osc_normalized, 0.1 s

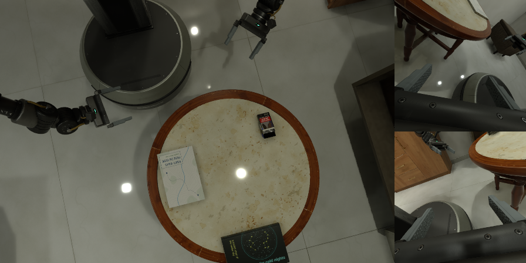R 331 -58 479, -16 91 -37, 98 11 -16, 110. L 226 430 472, 59 -65 -47, -52 -76 40, 110. Camera 604 156 1492, -10 3 -99, 24 97 1

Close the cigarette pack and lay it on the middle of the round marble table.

[0.000, 0.000, 0.000, 0.000, 0.000, 0.000, -1.00, 0.119, 0.013, 0.075, 0.056, 0.013, 0.059, -0.27]
